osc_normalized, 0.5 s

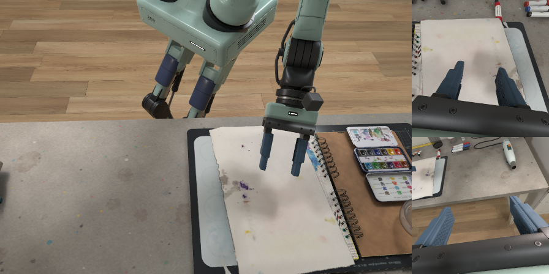R 296 -66 1029, 55 62 -56, 74 -68 -2, 94. L 283 530 848, 64 37 -67, 50 -87 0, 54. Camera 632 598 1350, -48 -36 -80, -65 76 5

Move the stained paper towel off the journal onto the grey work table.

[0.000, 0.000, 0.000, 0.000, 0.000, 0.000, -1.00, 0.026, 0.012, -0.099, 0.000, 0.004, 0.013, -0.15]
